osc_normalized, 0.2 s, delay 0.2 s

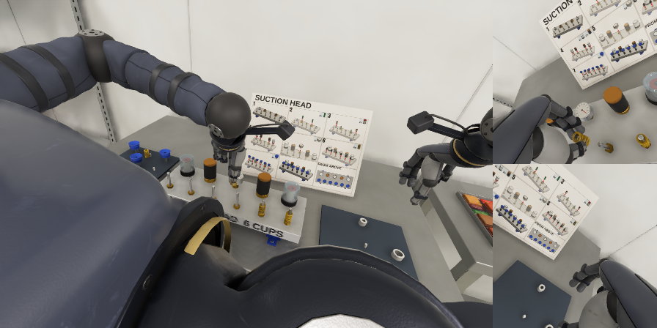R 490 -443 207, 0 0 -100, 100 -2 0, 52, tips 15 13 124, 24 80 126, 6 80 126, -10 40 66, -21 39 60. L 443 -51 157, 0 0 -100, -95 -31 0, 8, tips 16 -36 124, 24 -59 126, 6 -58 126, -10 -43 56, -22 -42 51. Base. Camera 20 -189 489, 81 21 -55, 30 -95 8

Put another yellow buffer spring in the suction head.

[0.000, 0.000, 0.000, 0.000, 0.000, 0.000, -0.08, 0.000, 0.000, 0.000, 0.000, 0.000, 0.000, 0.000, 0.000, 0.000, 0.000, 0.000, 0.000, 0.000, 0.000, 0.000, -0.001, -0.003, -0.023, 0.000, 0.000, 0.000, 1.00, 0.000, 0.000, 0.000, 0.000, 0.000, 0.000, 0.000, 0.000, 0.000, 0.000, 0.000, 0.000, 0.000, 0.000, 0.000, 0.000, 0.000, 0.000]
